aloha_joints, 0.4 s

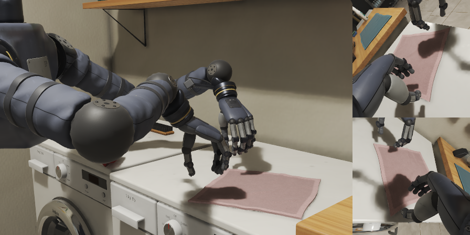R joints 74 31 -83 116 -135 76 -118, 494 -15 79, 1 0 -100, 91 42 0, 44, tips 15 18 124, 21 76 125, 4 76 125, -12 77 122, -27 79 109. L joints 48 37 -36 93 75 -81 -30, 565 171 78, 0 0 -100, -41 91 0, 44, tips 15 -18 124, 21 -76 125, 4 -76 125, -12 -77 122, -28 -79 109. Torso joints 681. Camera 519 -1024 405, -8 98 -20, 100 8 -3
[0.837, 0.644, -0.623, 1.615, 1.311, -1.421, -0.532, 0.45, 0.015, -0.018, 0.124, 0.021, -0.076, 0.125, 0.004, -0.076, 0.125, -0.012, -0.077, 0.122, -0.028, -0.079, 0.109, 1.296, 0.541, -1.457, 2.030, -2.364, 1.325, -2.056, 0.45, 0.015, 0.018, 0.124, 0.021, 0.076, 0.125, 0.004, 0.076, 0.125, -0.012, 0.077, 0.122, -0.027, 0.079, 0.109, 0.681]

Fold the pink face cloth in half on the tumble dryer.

[0.817, 0.649, -0.622, 1.605, 1.309, -1.403, -0.555, 0.46, 0.015, -0.017, 0.124, 0.021, -0.076, 0.125, 0.004, -0.077, 0.125, -0.012, -0.077, 0.122, -0.027, -0.079, 0.109, 1.273, 0.541, -1.468, 2.025, -2.388, 1.311, -2.042, 0.46, 0.015, 0.017, 0.124, 0.021, 0.076, 0.125, 0.004, 0.076, 0.124, -0.012, 0.077, 0.122, -0.027, 0.079, 0.109, 0.681]
